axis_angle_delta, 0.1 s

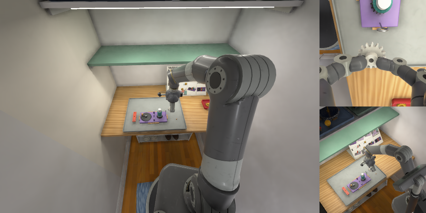R 556 177 164, 0 0 -100, 99 16 0, 14, tips 0 -21 158, 30 100 174, 0 15 160, -30 99 175. Base. Camera 16 171 787, 65 12 -75, 18 -98 0

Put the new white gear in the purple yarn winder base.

position: -0.2 4.1 0.5; rotation: 0.00 -0.01 -1.00 8.8; gripper: 0.0; thumb: 0.0 0.6 -0.3; index: 0.0 -0.3 0.1; middle: 0.0 -1.0 -0.5; ring: 0.0 -0.1 0.0
base: 0.0 0.0 0.0
